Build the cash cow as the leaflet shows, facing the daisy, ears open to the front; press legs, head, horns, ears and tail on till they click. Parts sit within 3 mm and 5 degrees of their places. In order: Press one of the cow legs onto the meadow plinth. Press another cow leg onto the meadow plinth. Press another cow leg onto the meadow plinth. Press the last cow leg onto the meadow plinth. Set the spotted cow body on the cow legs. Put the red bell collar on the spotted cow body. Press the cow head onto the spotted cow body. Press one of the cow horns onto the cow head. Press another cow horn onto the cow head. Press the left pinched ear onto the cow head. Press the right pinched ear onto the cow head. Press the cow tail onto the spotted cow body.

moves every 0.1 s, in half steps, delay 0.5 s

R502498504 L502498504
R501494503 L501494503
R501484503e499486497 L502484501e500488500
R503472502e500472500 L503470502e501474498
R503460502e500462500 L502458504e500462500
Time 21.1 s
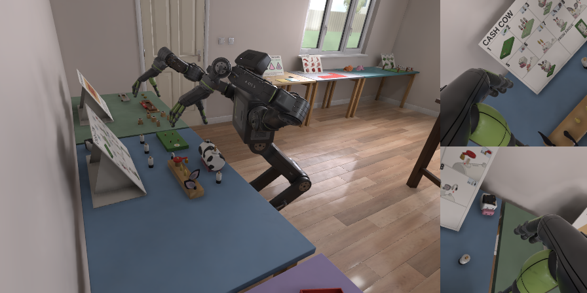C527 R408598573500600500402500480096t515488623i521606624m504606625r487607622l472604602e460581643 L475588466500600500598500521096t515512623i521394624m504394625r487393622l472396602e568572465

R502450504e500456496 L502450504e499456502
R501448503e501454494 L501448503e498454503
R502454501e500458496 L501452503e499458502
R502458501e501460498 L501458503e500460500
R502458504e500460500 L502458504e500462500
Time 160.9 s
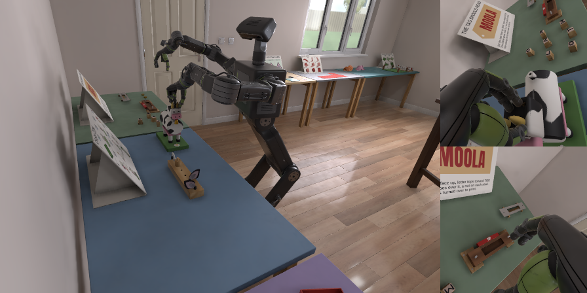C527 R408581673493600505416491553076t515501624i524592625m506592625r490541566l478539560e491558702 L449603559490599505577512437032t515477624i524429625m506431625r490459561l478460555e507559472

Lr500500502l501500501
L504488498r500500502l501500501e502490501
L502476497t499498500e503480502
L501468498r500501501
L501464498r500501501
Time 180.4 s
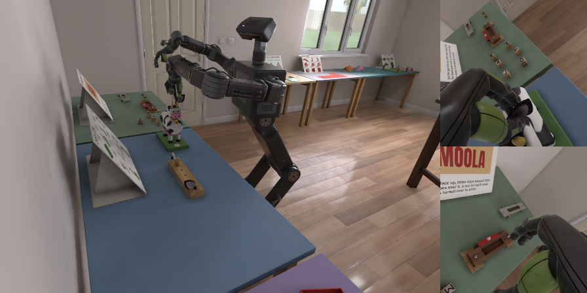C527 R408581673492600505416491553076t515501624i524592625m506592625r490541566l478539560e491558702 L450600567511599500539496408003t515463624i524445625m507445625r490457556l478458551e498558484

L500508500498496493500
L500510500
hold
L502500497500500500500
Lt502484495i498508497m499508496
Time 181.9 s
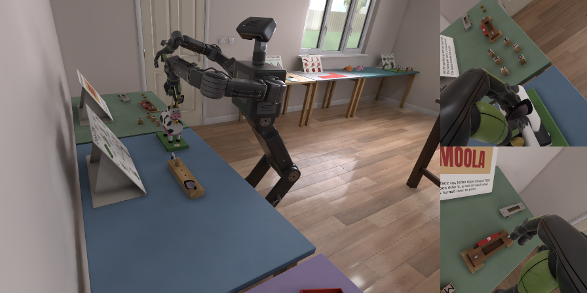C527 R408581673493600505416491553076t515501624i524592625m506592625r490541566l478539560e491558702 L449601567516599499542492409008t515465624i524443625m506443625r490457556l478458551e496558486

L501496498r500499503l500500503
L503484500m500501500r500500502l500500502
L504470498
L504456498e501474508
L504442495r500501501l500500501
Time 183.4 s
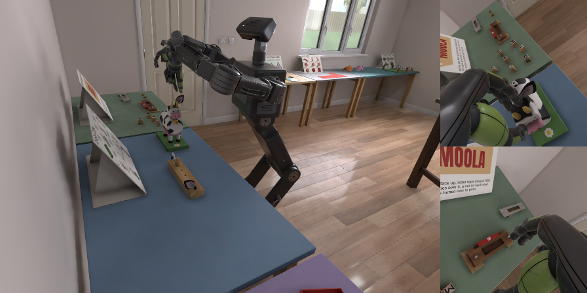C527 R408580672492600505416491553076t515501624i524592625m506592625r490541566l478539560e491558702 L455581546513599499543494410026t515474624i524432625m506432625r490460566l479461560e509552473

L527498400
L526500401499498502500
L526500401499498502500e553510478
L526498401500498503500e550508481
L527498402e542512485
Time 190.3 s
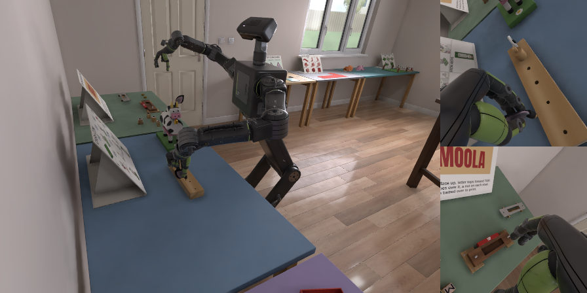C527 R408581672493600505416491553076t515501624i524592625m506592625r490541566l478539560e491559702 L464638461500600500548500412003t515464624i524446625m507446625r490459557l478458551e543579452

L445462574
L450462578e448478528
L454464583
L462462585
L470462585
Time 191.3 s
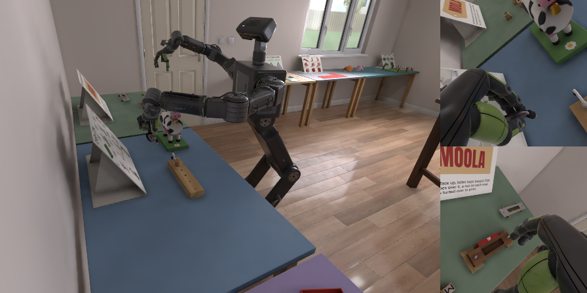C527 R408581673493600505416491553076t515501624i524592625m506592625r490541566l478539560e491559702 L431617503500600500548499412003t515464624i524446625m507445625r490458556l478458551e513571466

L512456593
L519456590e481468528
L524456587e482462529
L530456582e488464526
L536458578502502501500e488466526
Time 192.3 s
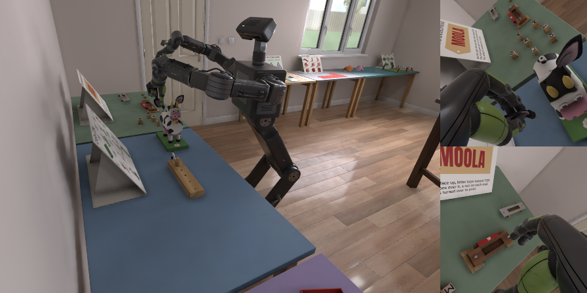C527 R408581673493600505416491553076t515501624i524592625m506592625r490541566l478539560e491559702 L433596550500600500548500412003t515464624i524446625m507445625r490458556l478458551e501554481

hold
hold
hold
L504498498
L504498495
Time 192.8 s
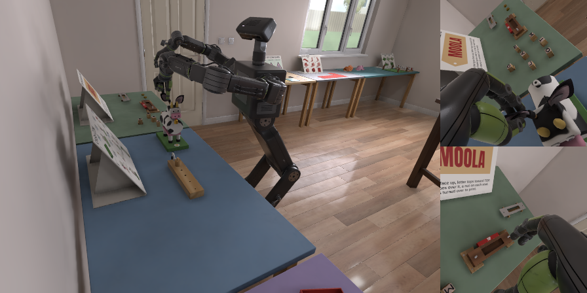C527 R408581673493600505416491553076t515501624i524592625m506592625r490541566l478539560e491558702 L436595560500600500547500412003t515464624i524446625m507445625r490458556l478458551e499553484

hold
L504498498
hold
hold
L502500501500508503500
L502502504499516507500
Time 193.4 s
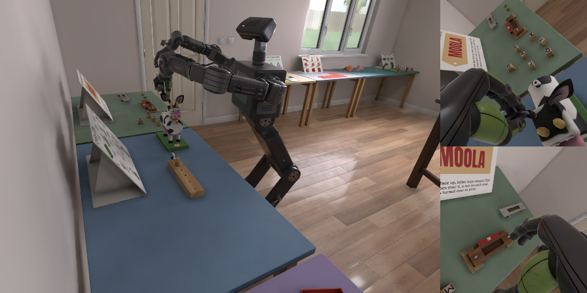C527 R408581673493600505416491553076t515501624i524592625m506592625r490541566l478539560e491559702 L436595560500600501547501412003t515464624i524446625m507445625r490458556l478458551e499553484

L500504503499512504500
L503504500
L504506498
L504508498
hold
hold
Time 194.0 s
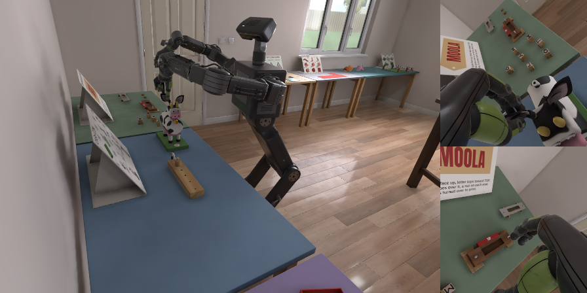C527 R408581673493600505416491553076t515501624i524592625m506592625r490541566l478539560e491559702 L436596561497600500541502409003t515464624i524446625m507445625r490458556l478458551e498555484

hold
L503502500502508501500
L503504500500514503500
hold
hold
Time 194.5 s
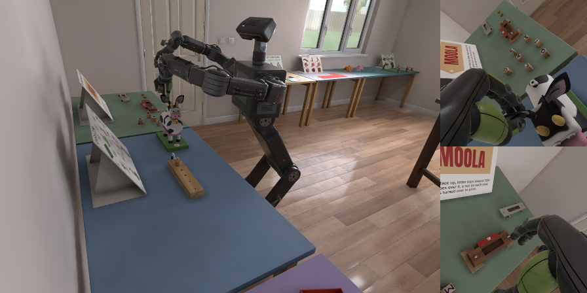C527 R408581673493600505416491553076t515501624i524592625m506592625r490541566l478539560e491558702 L436597560497600500540502409003t515464624i524446625m507446625r490458556l478458551e498556484

hold
L504502498500502500500
L502506497500504500500
L502506497
L504506498
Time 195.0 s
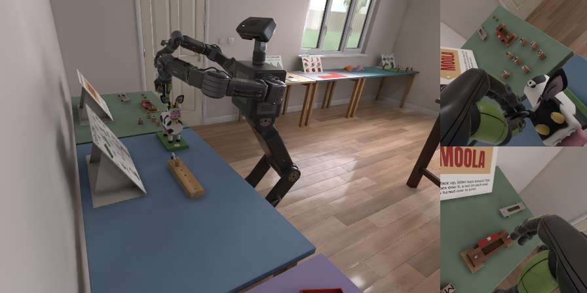C527 R408581673493600505416491553076t515501624i524592625m506592625r490541566l478539560e491559702 L436598561496600501535502406003t515464624i524446625m507445625r490458556l478458551e497558484

hold
hold
Lt501485495i498507497m499508496r500499500
L502498497t500495499i499503499m500503499
Lt500501500i500499500m500499500r500501500
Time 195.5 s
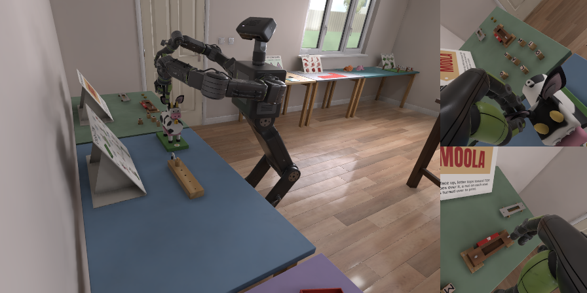C527 R408581673493600505416491553076t515501624i524592625m506592625r490541566l478539560e491558702 L436600560496600501533502406003t515464624i524446625m507445625r490458556l478458551e497559484

L503498500t500503500i500497500m500497500r500501500
Lt500505500i500495500m500495500
Lt500511500i501486500m500487499r500500503l500502504
Lt500507500i500489500m500490500r500501504l500501503
Li500494500r500501507l501502505
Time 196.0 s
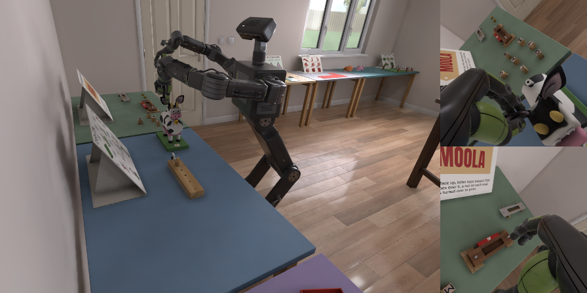C527 R408581673493600505416491553076t515501624i524592625m506592625r490541566l478539560e491559702 L436600560496600501533502406005t515465624i524445625m507445626r490457556l478458551e497559484

L504494498m500499500l500500503
L503482500r500500504l500500503
L503468500l500500502
L503454500r500500502e501474508
L505444496502498501500l500500501e502470507
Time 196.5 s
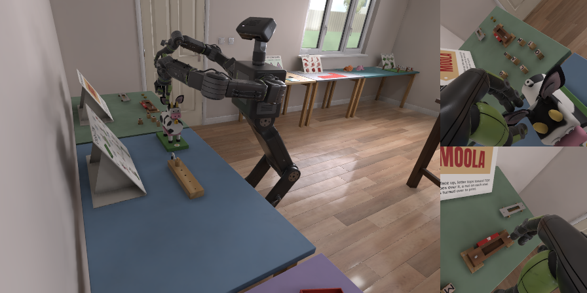C527 R408581673493600505416491553076t515501624i524592625m506592625r490541566l478539560e491558702 L436600560496600501533502406027t515474624i524432626m507433625r490459560l478459554e497559484

L512436479500486500500l500500501e517464491
L519436459501472498500e532460474
L525452438501466498500l501501501e547464458
L526472424500464500500
L526486417500462500500
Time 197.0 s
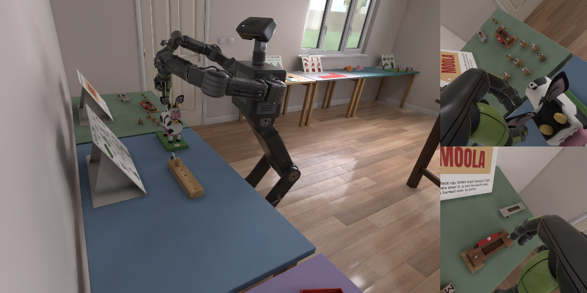C527 R408581673493600505416491553076t515501624i524592625m506592625r490541566l478539560e491558702 L436592561496600501533502406027t515474624i524433626m507433625r490459565l478460558e498554485

L527496420500464497500
L526502421500464497500
L524506423500466500500e558496461
L523520424500466500500
L523536432501464498500
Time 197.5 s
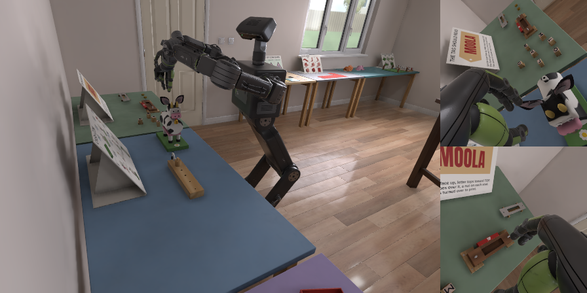C527 R408581672492600505416491553076t515501624i524592625m506592625r490541566l478539560e491558702 L441580546496600500558503419027t515474624i524433626m507433625r490459566l479461559e511546473

L520554445500464497500
L516566459498464499500
L512574471500464500500e521514486
L510578477501464498500
L507578481501464498500
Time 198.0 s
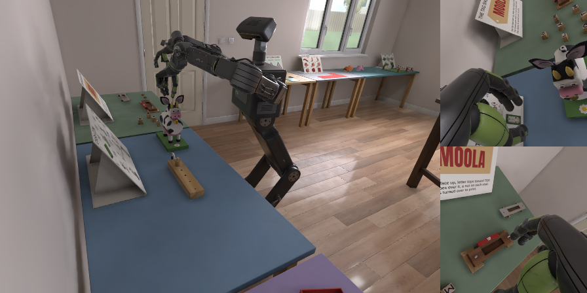C527 R408581673493600505416491553076t515501624i524592625m506592625r490541566l478539560e491558702 L447584524497600500582502443027t515474624i524433626m507433625r490459566l479461559e527547462

L506580482500464500500
L507580481500464500500
L509580479500464500500e490526497
L509582479500464500500e486530499
L509582482500466500500e482534501
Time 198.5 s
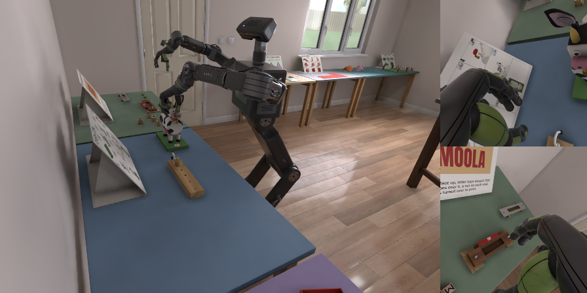C527 R408581673493600505416491553076t515501624i524592625m506592625r490541566l478539560e491558702 L450603515499600500597501475027t515474624i524433626m507433625r490459566l479461559e532552458

L508580483501470498500
L505568486502474501500
L505540491500484500500
L505512496
hold
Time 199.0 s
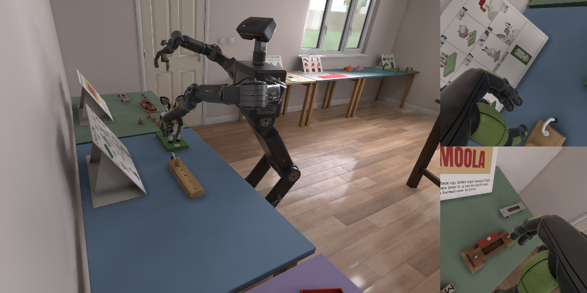C527 R408581673493600505416491553076t515501624i524592625m506592625r490541566l478539560e491559702 L452629509500600500599500512027t515474624i524433626m507433625r490459566l479461559e528561458

hold
L508520503
L511540506
L508546503
L503540500499500502500e487520507
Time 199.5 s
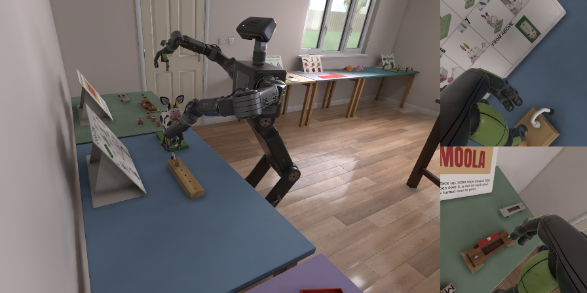C527 R408581673493600505416491553076t515501624i524592625m506592625r490541566l478539560e491559702 L452639507500600500597500524027t515474624i524433626m507433625r490459566l479461559e526566458

L503534500
L503526500
L503512500
L503502500
hold
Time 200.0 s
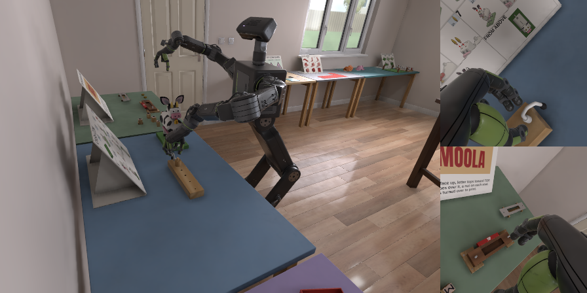C527 R408581673493600505416491553076t515501624i524592625m506592625r490541566l478539560e491558702 L454648508500600500597500524027t515474624i524433626m507433625r490459566l479461559e524571459

hold
Lt500495500i499506500m500505500
hold
Li500506500m500505500
Lt500496500i500506500m500505500
Li500506500m500505500
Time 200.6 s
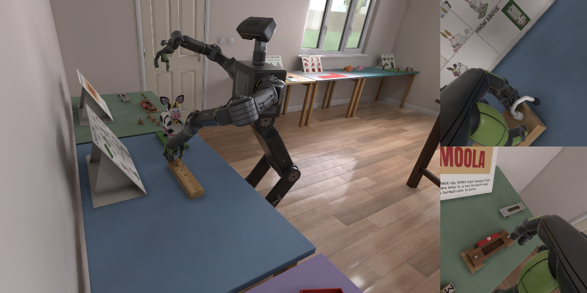C527 R408581673493600505416491553076t515501624i524592625m506592625r490541566l478539560e491558702 L454652508500600500597500524027t515474624i524433626m507433625r490459566l479461559e523574459

Lt500496500i500506500m500505500
Lt500496500i500506499m500505500
Lt500496500i500506499m499500500
Lt500496500i500501500m500499500
Lt500496498i499502499m500503498
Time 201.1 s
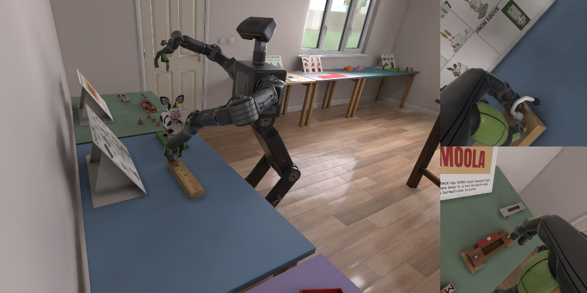C527 R408581673493600505416491553076t515501624i524592625m506592625r490541566l478539560e491558702 L454652509500600500597500524012t515468624i524442626m507441625r490459566l479461559e523574459

Lt501492497i498504498m500506498r500500497l500500498
Lt501492497i498506498
Ll501500497
Lr500500497
L504498498t501491497m500505498l501499497
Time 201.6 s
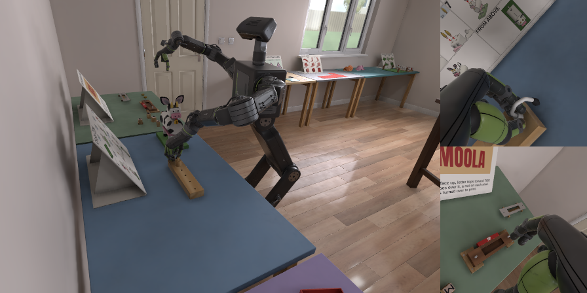C527 R408581673493600505416491553076t515501624i524592625m506592625r490541566l478539560e491558702 L454652509500600500597500524005t515464624i524446626m506442625r490459566l479461559e523574459

Lr500500497
hold
Lr499500497l500500498
L503494500
L503488500
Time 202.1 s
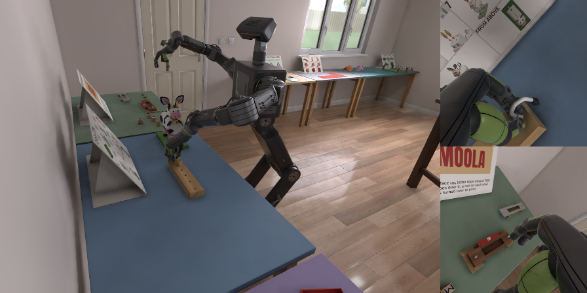C527 R408581673493600505416491553076t515501624i524592625m506592625r490541566l478539560e491558702 L454652509500600500597500524003t515464624i523448625m506444625r491460561l480461556e523574459

L503482500r500499498l500499498
L499474502
L477450507
L453426515e470456520
L441414520t500491498r500498499l500499500e466446524
L440412522e466450527
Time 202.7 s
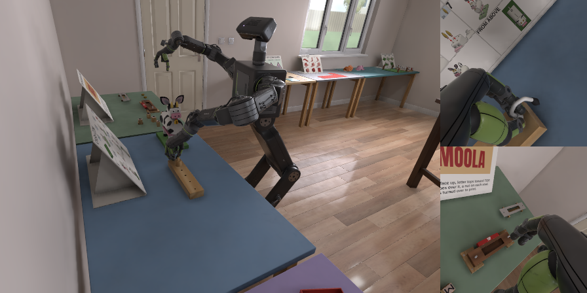C527 R408581673493600505416491553076t515501624i524592625m506592625r490541566l478539560e491558702 L454650509500600500597500524003t515464624i523448625m507444625r490460558l479460552e523573459

L443414522
L443412522502502501500
L450416522
L453410525i500504498m499506497e472456536
L458408528500500503500
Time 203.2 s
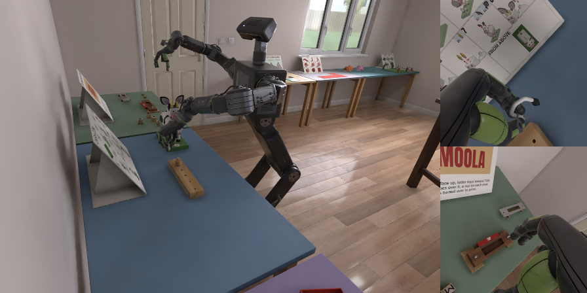C527 R408581673493600505416491553076t515501624i524592625m506592625r490541566l478539560e491559702 L443633512500600500597500524003t515464624i523448625m507444625r490458556l478458551e517562464

L463408532t501490496
L470414542i499503499
L473420555m500507497
L478434571t501490497e467464563
L482448585e463470570
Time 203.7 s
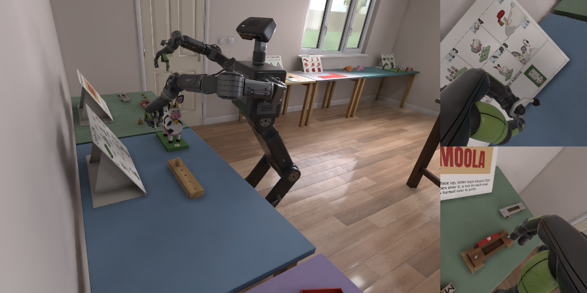C527 R408581673492600505416491553076t515501624i524592625m506592625r490541566l478539560e491559702 L427607520499600501597501523003t515464624i524449625m506444625r490457556l478458551e509551474

L489470595500502503500t501489497e462482572
L493490604e464490576
L501498604i499504499e467492578
L509498603t501488496e471494576
L516498601502500501500m499508496e477494576
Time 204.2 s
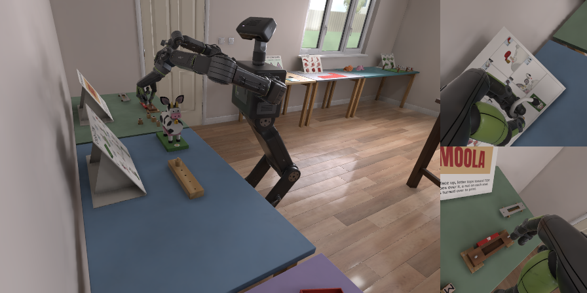C527 R408581673493600505416491553076t515501624i524592625m506592625r490541566l478539560e491558702 L419588535499600501597501523002t515464624i524449625m506444625r490457556l478458551e500541489

L522504596e477510568
L530522586502502501500e471538554
L537544574e471550541
L542566547e478550518
L546580523e482558497
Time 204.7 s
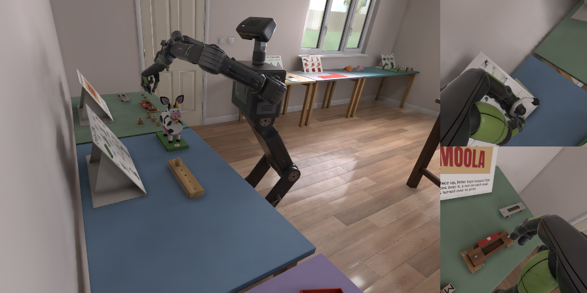C527 R408581673492600505416491553076t515501624i524592625m506592625r490541566l478539560e491558702 L419586567498600501598502522002t515463624i524449625m506444625r490457556l478458551e492539510

L539582505e486558489
L528572499e489554491
L517542498e494536495
hold
hold
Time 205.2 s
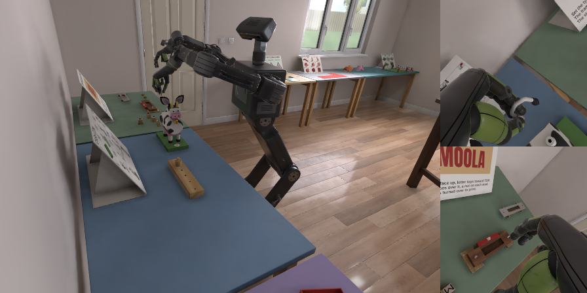C527 R408581673493600505416491553076t515501624i524592625m506592625r490541566l478539560e491558702 L427598583498600501598502521002t515463624i524449625m506444625r490457556l478458551e486551517

hold
L500500503498502493500
L498502506496504489500
L499504504496502492500
L502504501
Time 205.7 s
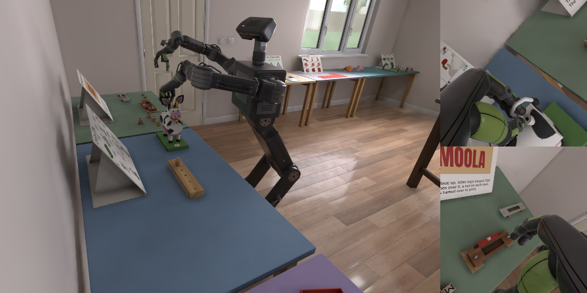C527 R408581673493600505416491553076t515501624i524592625m506592625r490541566l478539560e491558702 L432611584498600502598502521002t515463624i524449625m506444625r490457556l478458551e484559515

L503504500
L504504498
L504504498
hold
hold
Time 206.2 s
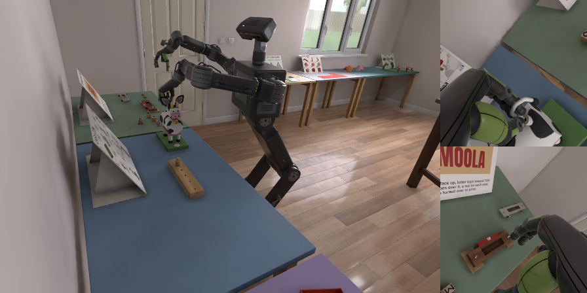C527 R408581673493600505416491553076t515501624i524592625m506592625r490541566l478539560e491558702 L432612585503600499598497520002t515463624i524449625m506444625r490457556l478458551e484559518

L503496500
L503492500
L504492498
L505494496498500499500
hold
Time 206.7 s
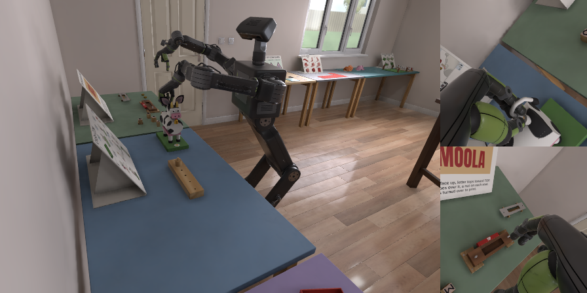C527 R408581673492600505416491553076t515501624i524592625m506592625r490541566l478539560e491558702 L432613585503600499598497520002t515463624i524449625m506444625r490457556l478458551e484560518

L503500500
L503504500
L504506498
hold
L504500498
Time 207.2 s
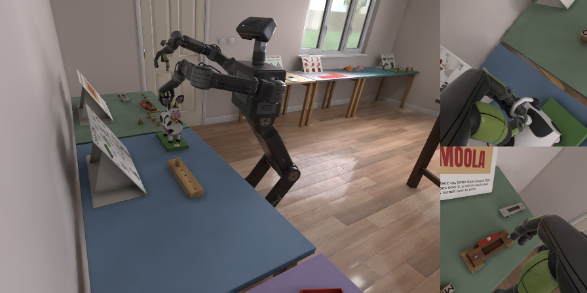C527 R408581673493600505416491553076t515501624i524592625m506592625r490541566l478539560e491558702 L432612585504600498598496520002t515463624i524449625m506444625r490457556l478458551e484559518

hold
hold
L503500500
L503502500503502500500
hold
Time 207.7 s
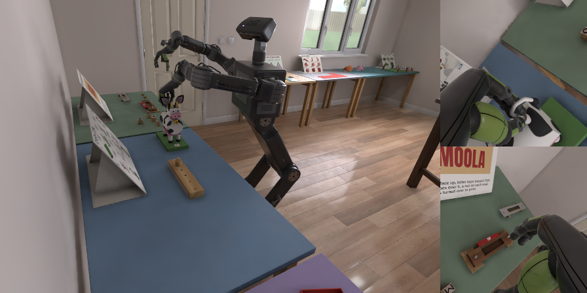C527 R408581673493600505416491553076t515501624i524592625m506592625r490541566l478539560e491558702 L432613585504600498598496520002t515463624i524449625m506444625r490457556l478458551e484560518

L503498500500500500500
L503498500
hold
hold
L503504500
L503510500e498516503
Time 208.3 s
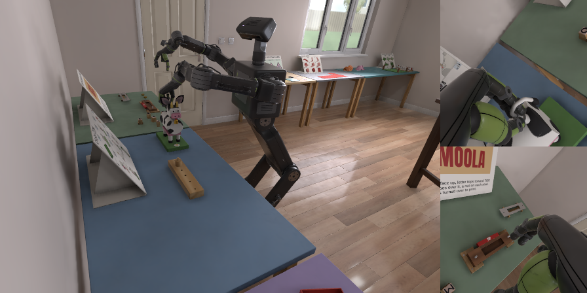C527 R408581673493600505416491553076t515501624i524592625m506592625r490541566l478539560e491558702 L432614585504600499598496519002t515463624i524449625m506444625r490457556l478458551e484560518

L504510501e497524500
L506506499e497524500
hold
hold
L504504501
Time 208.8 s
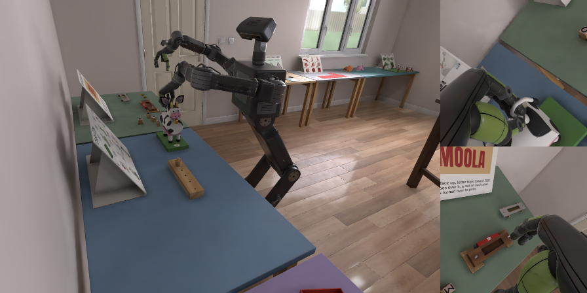C527 R408581673492600505416491553076t515501624i524592625m506592625r490541566l478539560e491558702 L432615585504600499598496519002t515463624i524449625m506444625r490457556l478458551e483562518

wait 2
L506502499t500491497i499502499m500506497
L504500498t500497499i500501500m500502499
Lt500501500i500499500m500499500
Lt500503500i500497500m500497500
Lt500505500i501493500m500495500
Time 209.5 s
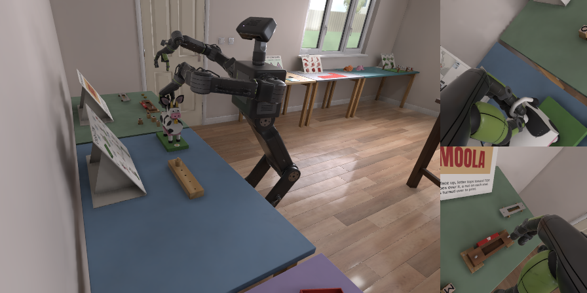C527 R408581673493600505416491553076t515501624i524592625m506592625r490541566l478539560e491558702 L432616585504600499598496519002t515463624i524449625m506443625r490457556l478458551e483564518

Lt500513500i500486500m500487500r500502504l501502502
Lt500509500i500484500m500486500r500501504l500501503
Li499490500m500494500r500502507l501502506
hold
L503494500r500500504l500500503
L503482500r500500502l500500502
L504468498r500500502l500500502
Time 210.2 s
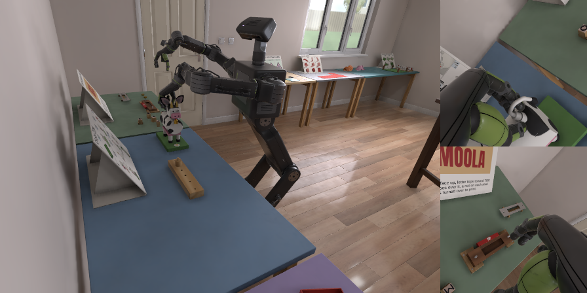C527 R408581673493600505416491553076t515501624i524592625m506592625r490541566l478539560e491558702 L432616585504600499598496519026t514474624i524436625m506431625r490459559l479460553e483564518

L504454498
L502440497
L505424491e508456499
L507412481e516432492
L512408471e522428484
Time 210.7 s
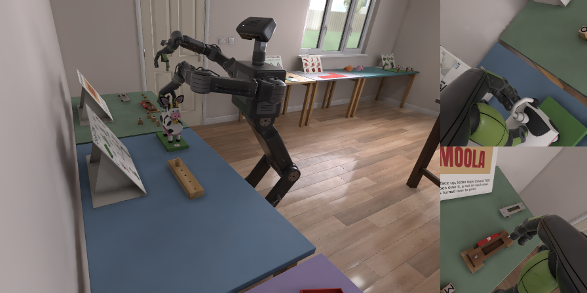C527 R408581673493600505416491553076t515501624i524592625m506592625r490541566l478539560e491558702 L433611585504600499598496519029t515475624i524432625m506431625r490460565l479461559e483563518

L517410462e528426476
L523420447e532442459
L527432432e530462448
L531456418e531484430
L531478410e533496422
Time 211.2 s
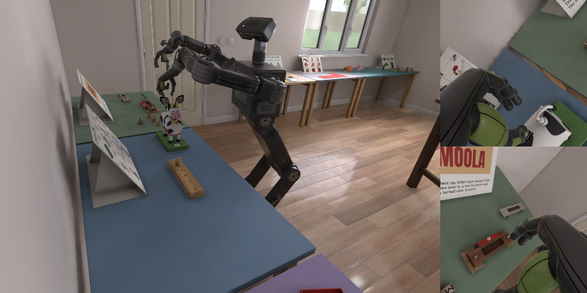C527 R408581673493600505416491553076t515501624i524592625m506592625r490541566l478539560e491558702 L433592581504600499598496519029t515475624i524432625m506431625r490460565l479461559e487549515

L534494407
L537498407
L535500408
L533500412
L534500410e555514432
